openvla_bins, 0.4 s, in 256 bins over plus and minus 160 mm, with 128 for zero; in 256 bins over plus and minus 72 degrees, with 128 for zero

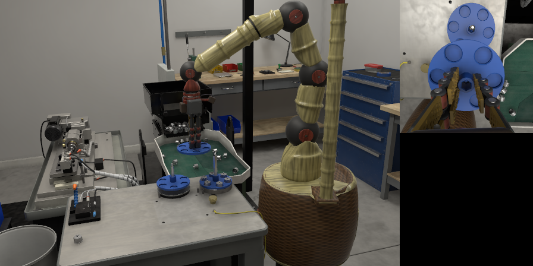R -25 36 1465, 3 95 30, -32 -28 91, 24. Base. Camera 690, -4 -95 -31

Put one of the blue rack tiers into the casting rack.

182 126 135 128 122 126 2 128 128 128
